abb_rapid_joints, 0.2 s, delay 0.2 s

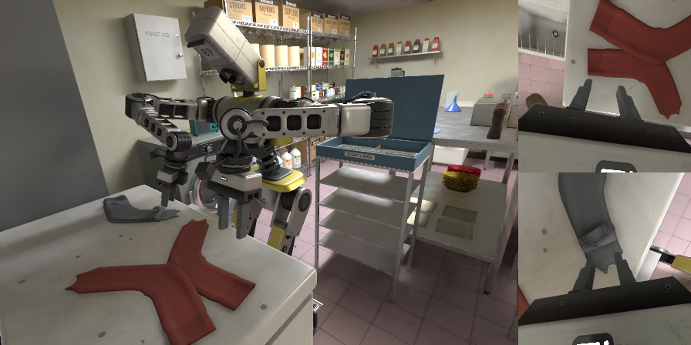R joints 102 13 -110 109 -96 87 -28, 393 -52 905, 22 -26 -94, -83 -56 -4, 36. L joints 106 71 -100 107 90 -85 37, 442 349 983, 18 1 -98, 2 -100 -1, 45. Torso joints 389. Base. Camera 717 721 1266, -66 -67 -34, -70 71 -6
T_ROB_R: MoveAbsJ [101.8,12.8,-109.8,108.6,-96.3,86.5,-28.3], vmax, fine, tool0;
T_ROB_R: g_MoveTo 35.7;
T_ROB_L: MoveAbsJ [105.7,71.5,-100.0,107.2,89.8,-85.3,36.8], vmax, fine, tool0;
T_ROB_L: g_MoveTo 45.2;
Set_torso [389.5];
Set_base [0.0,0.0,0.0];

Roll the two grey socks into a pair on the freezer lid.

T_ROB_R: MoveAbsJ [100.2,5.1,-115.5,108.8,-103.4,88.4,-28.7], vmax, fine, tool0;
Set_base [-0.1,0.0,0.0];
